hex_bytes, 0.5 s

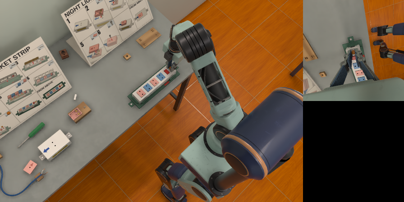R 175 1405 729, 0 100 0, 68 0 -73, 12. Base. Camera 1467, 5 93 37, 100 -6 0

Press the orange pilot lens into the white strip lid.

8027FE81F800800800C7A800800800
